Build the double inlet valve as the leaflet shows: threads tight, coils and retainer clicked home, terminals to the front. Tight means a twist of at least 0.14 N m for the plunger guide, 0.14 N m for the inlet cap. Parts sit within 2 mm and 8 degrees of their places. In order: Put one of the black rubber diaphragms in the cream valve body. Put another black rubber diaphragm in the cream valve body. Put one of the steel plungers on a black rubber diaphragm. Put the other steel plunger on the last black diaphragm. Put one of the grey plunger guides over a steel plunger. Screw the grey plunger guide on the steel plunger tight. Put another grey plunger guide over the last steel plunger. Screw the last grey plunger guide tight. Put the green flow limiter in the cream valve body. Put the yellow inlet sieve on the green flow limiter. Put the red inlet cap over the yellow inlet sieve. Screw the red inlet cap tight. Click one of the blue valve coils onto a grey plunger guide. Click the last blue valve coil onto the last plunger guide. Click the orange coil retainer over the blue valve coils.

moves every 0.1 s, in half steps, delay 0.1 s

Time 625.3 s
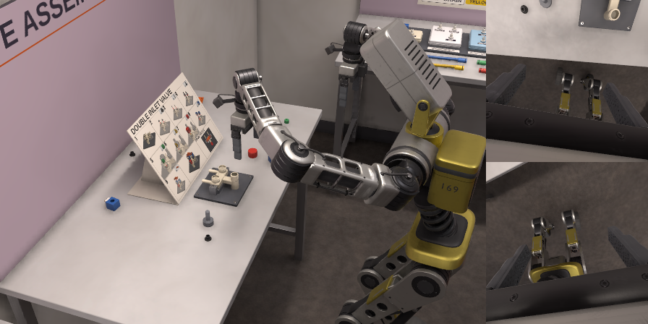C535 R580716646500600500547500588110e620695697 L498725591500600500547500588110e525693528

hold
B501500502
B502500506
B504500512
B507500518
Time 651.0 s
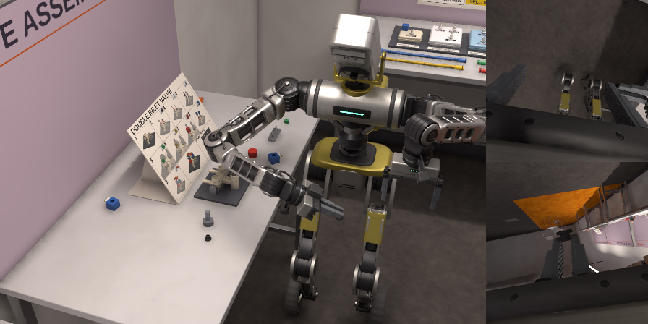C535 R564759551589544491510500599012e475742616 L599725521500600500405500531110e656693559

B564501512
B561500512
B556500511
B549500509
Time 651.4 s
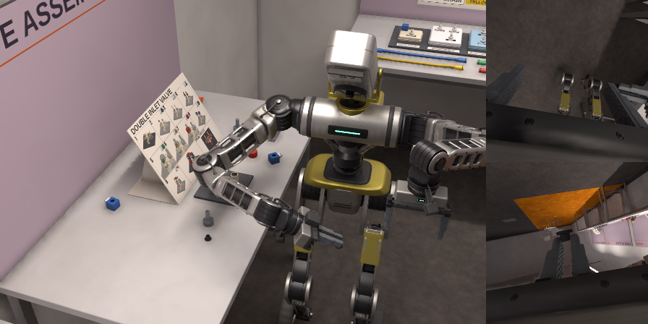C535 R559759520590544495506500600012e467742578 L595725491500600500404500527110e650693529

B540501507
B530501506
B519500504
B508500501
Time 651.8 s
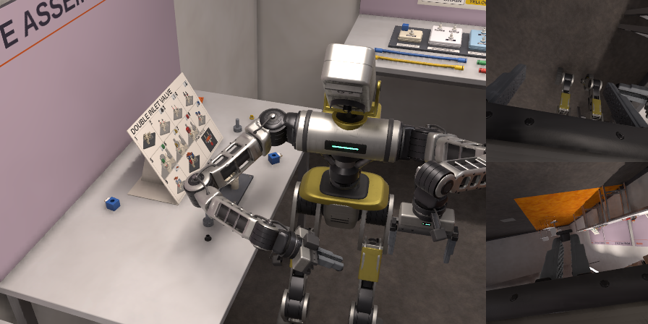C535 R557759503590544497504500600012e464742562 L594725476500600500403500525110e648693517

B501500497
B499500492
B500500486
B500500479
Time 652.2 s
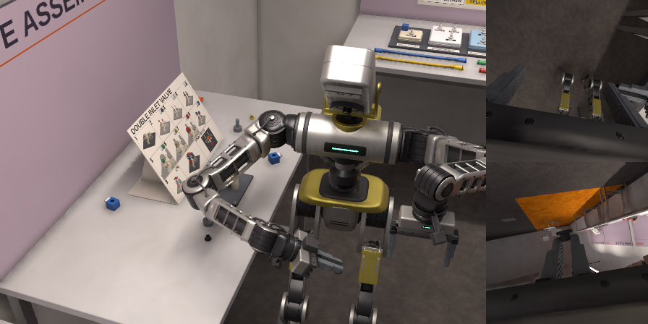C535 R555759503590544495506500600012e463742564 L592725475500600500404500526110e646693515

L498500499 B500500472
B500500466
R497500501 B500500460
B499500455
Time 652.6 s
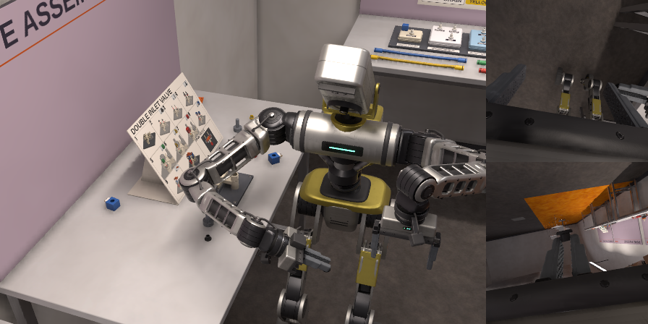C535 R546759505589544487515500599012e459742576 L579725474500600500406500535110e636693508

B499500450
L499500502 B499500445
B499500440
B499500435
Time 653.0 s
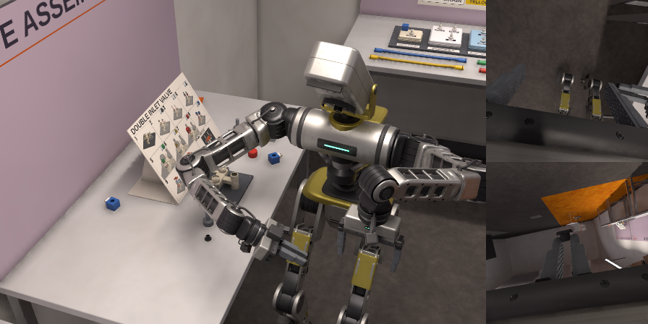C535 R532759511586544475528500596012e456742591 L561725475500600500412500547110e624693502

B499500431
B498500428
B498500425
L499500502 B498500422
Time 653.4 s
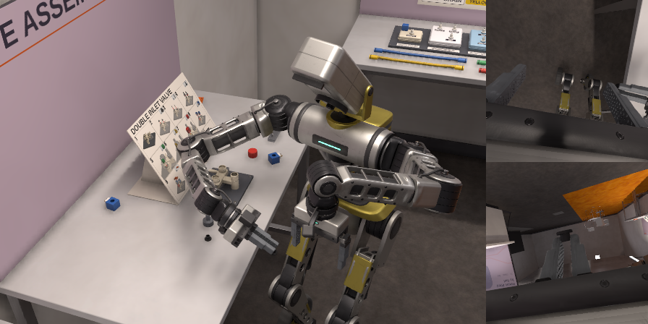C535 R511759524578544455550500587012e456742623 L530725483500600500426500567110e595693493

B498500420
B498500418
R499500502 L500498500 B499500417
B499500416
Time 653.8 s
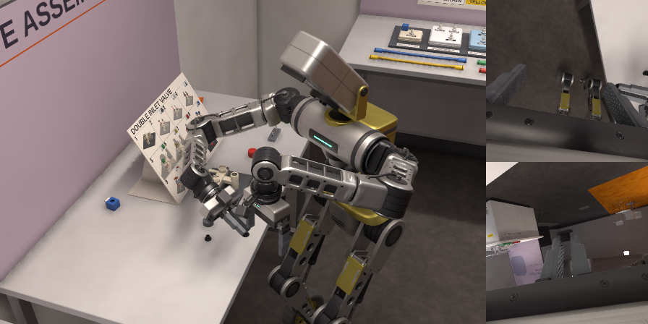C535 R494759540566544439567500574012e462742646 L505725496500600500442500581110e573693492

B498500416
B498500416
B498501417
B498501419
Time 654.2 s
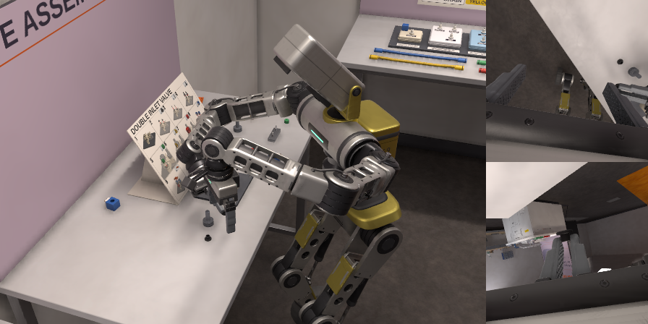C535 R479759567546544423586500551012e480742680 L476725522500600500468500595110e537693499

R501500498 B498500420
B499500422
B499500425
B499500428
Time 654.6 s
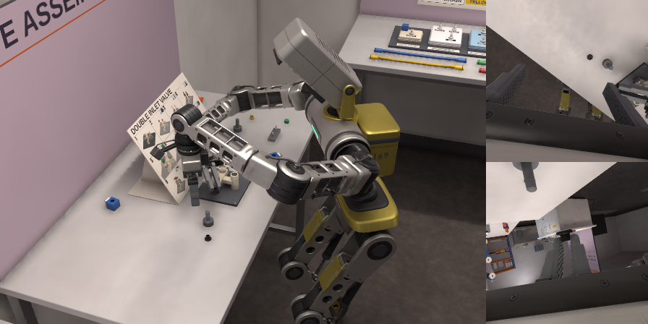C535 R473759589529544415595500532012e495742697 L460725545500600500489500599110e518693508

B498500432
B498500436
B499500440
B499500444
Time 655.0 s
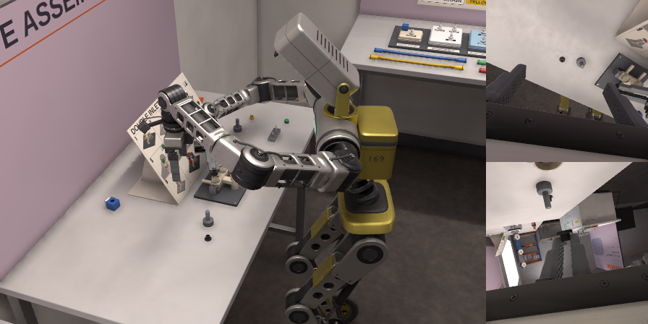C535 R472759614508544410600500509012e521742715 L449725574500600500512500599110e495693527

B499500449
R501500498 L501500498 B499500455
B499500461
B499500467
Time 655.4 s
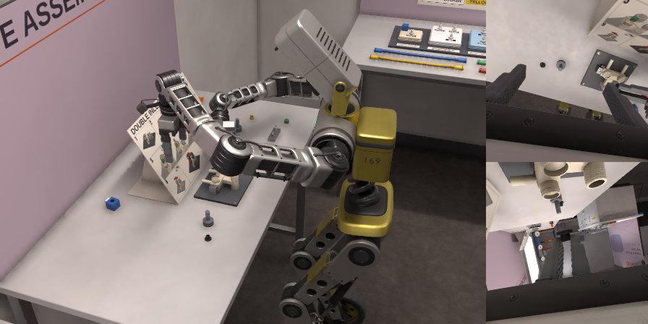C535 R473759628496544410600500495012e533742720 L446725592500600500525500597110e487693537

B500500473
R498500499 L501500498 B500500479
B500500485
R499500497 L499500497 B500500491
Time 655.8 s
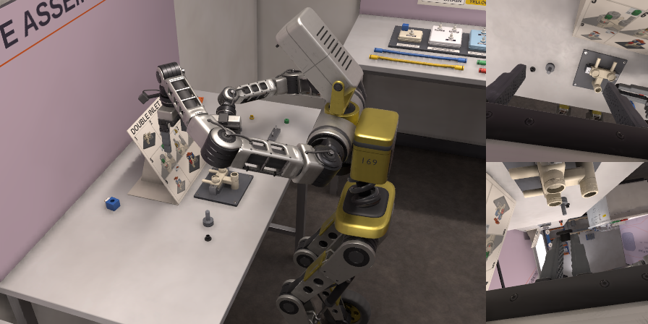C535 R475759637488544411599500486012e544743724 L445725604500600500534500594110e480693545

hold
hold
hold
hold
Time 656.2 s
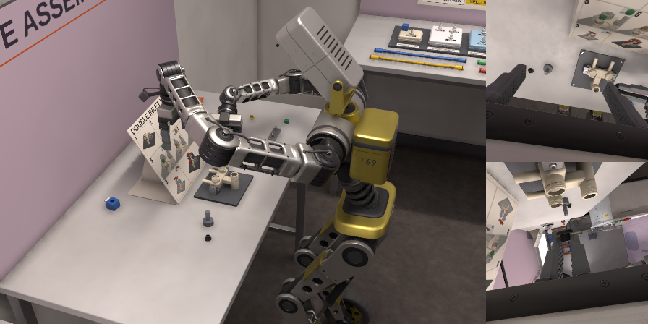C535 R476759638487544411599500485012e545742724 L445725605500600500535500594110e480693546

R498512499500508500500 L503508495500500500460
R498526496500516500500 L508520486500500500460
R499540495500524500500 L515538474500500500460
R499548495500526500500 L522556462500500500460
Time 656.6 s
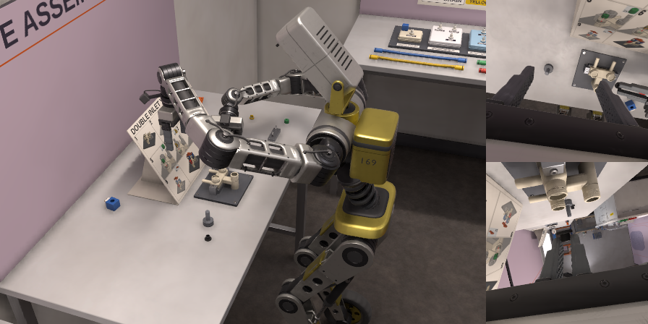C535 R475762638482544412598500480012e546743725 L445727603500600500535500594073e480694544

R499542495500518500500 L528574449500500500460
R499530497500510500500 L531586439
R500516500 L536594435
L537594434
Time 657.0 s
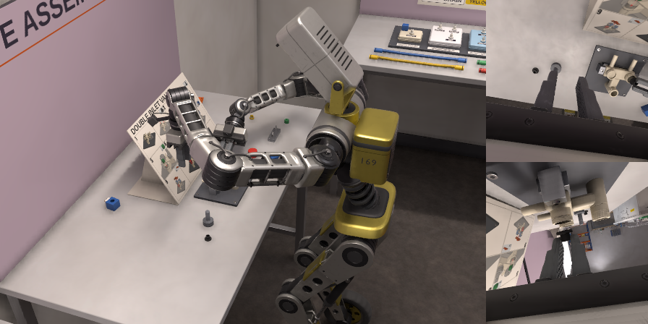C535 R475771637469544415594500466012e550746726 L452745591499600500535500594028e484705525

L535594433498498499500e540540428
L535596433e544538433
L535592437e546538439
L533586440
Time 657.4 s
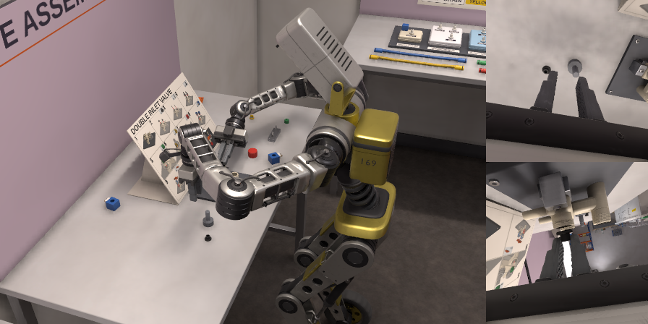C535 R475771637469544416594500466012e550747726 L459764578500600499534501594028e491712513

L527576451
L520564466
L512548479
L504530489
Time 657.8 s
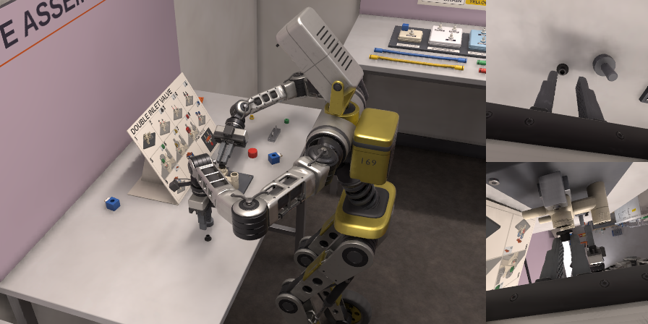C535 R475771637469544416594500466012e550746726 L466781567500600499534501594028e499719504

L502514497
hold
L500500500
hold
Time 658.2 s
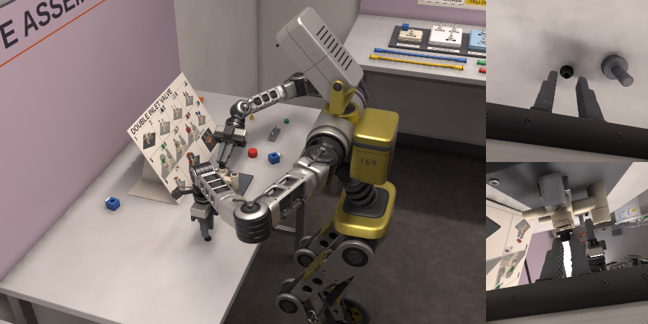C535 R475771637469544415594500466012e550746726 L466785566500600499534501594028e500720504

hold
R501502498 L500506500
R501506498 L500512500503500499500
R501506498 L500518500
R500504500 L500522500
R502504501 L500518500
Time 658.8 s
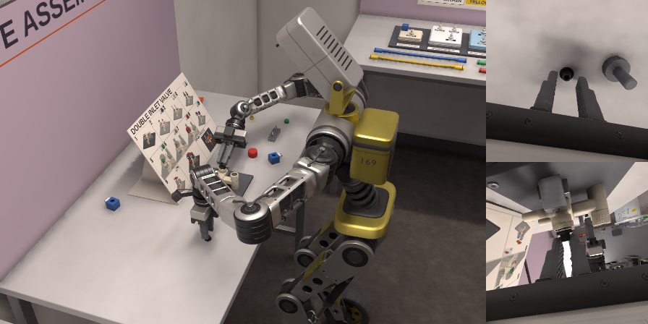C535 R475772637469544415594500466012e550747726 L466787566500600501534499594028e501720503

R502504501 L500512500
hold
R497502501
hold
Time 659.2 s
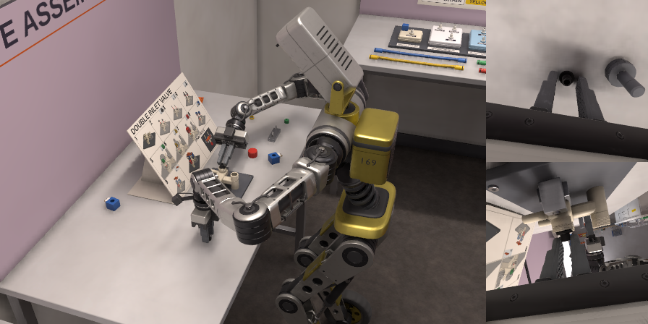C535 R476773637469544415594500466012e550747726 L466790566500600500534499594028e500721504

R501502498
hold
R502504501
R500508500
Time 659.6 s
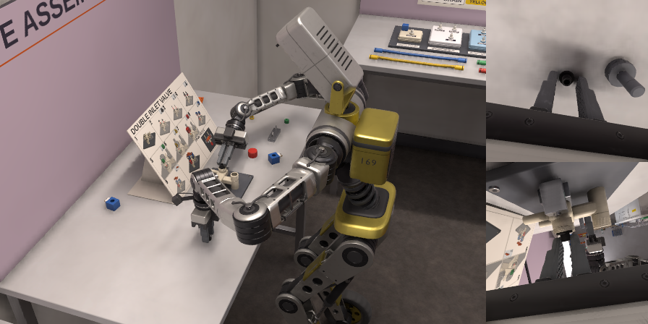C535 R475773637469544416594500466012e550747726 L466790566500600501534499594028e500721504

R500508500
R500504500
hold
hold
R500502500500500500514 L500500500500498500472
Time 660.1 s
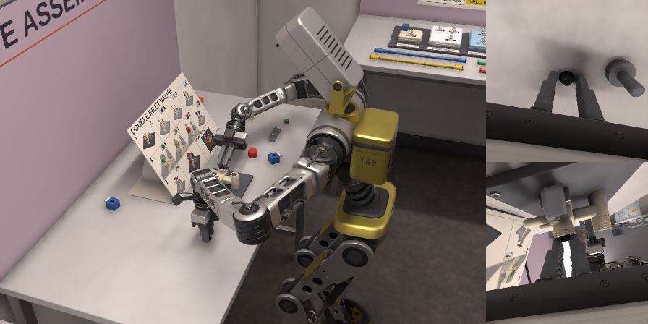C535 R475774637469544415594500466012e551748726 L466790566500600501534499594028e500721504

R500502500500500500511
hold
hold
hold
